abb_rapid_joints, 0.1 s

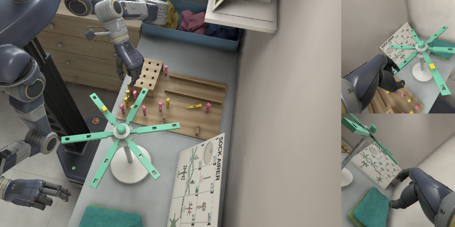R joints 105 18 -10 109 85 -108 -65, 255 -476 1050, 59 -2 -81, 79 21 57, 70, tips 15 4 125, 24 89 126, 6 89 125, -10 40 66, -21 39 60. L joints 14 79 -57 121 63 -100 73, 349 -50 1155, -11 -24 -96, -91 42 -1, 18, tips 15 -24 124, 15 -70 125, 7 -44 74, -10 -40 66, -21 -39 60. Torso joints 630. Base. Camera 623 -575 1893, -10 50 -86, 97 25 3
T_ROB_R: MoveAbsJ [105.4,18.0,-10.2,108.9,85.0,-108.2,-65.0], vmax, fine, tool0;
T_ROB_R: g_MoveTo 70.3;
T_ROB_R: Set_thumb [14.9,3.9,124.6];
T_ROB_R: Set_index [23.8,89.2,125.5];
T_ROB_R: Set_middle [6.3,89.1,125.4];
T_ROB_R: Set_ring [-9.8,40.4,66.3];
T_ROB_R: Set_little [-20.9,38.7,59.9];
T_ROB_L: MoveAbsJ [14.2,79.5,-57.1,120.7,62.8,-99.7,72.6], vmax, fine, tool0;
T_ROB_L: g_MoveTo 18.0;
T_ROB_L: Set_thumb [15.3,-23.8,124.3];
T_ROB_L: Set_index [15.3,-69.9,125.2];
T_ROB_L: Set_middle [6.5,-43.6,74.2];
T_ROB_L: Set_ring [-10.3,-40.1,66.3];
T_ROB_L: Set_little [-21.2,-39.2,59.6];
Set_torso [630.1];
Set_base [0.0,0.0,0.0];

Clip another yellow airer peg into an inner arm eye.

T_ROB_R: MoveAbsJ [105.4,18.2,-10.2,109.0,85.1,-108.2,-64.7], vmax, fine, tool0;
T_ROB_R: g_MoveTo 70.7;
T_ROB_R: Set_index [23.9,89.3,125.5];
T_ROB_R: Set_middle [6.3,89.2,125.5];
T_ROB_R: Set_ring [-9.8,40.5,66.3];
T_ROB_R: Set_little [-20.8,38.7,59.9];
T_ROB_L: MoveAbsJ [23.8,75.4,-58.0,122.8,62.7,-97.8,66.8], vmax, fine, tool0;
T_ROB_L: g_MoveTo 18.2;
T_ROB_L: Set_thumb [15.1,-23.6,124.3];
T_ROB_L: Set_middle [6.5,-43.7,74.4];
T_ROB_L: Set_ring [-10.3,-40.1,66.5];
T_ROB_L: Set_little [-21.2,-38.6,59.3];
Set_torso [628.8];
Set_base [-0.1,0.0,0.0];
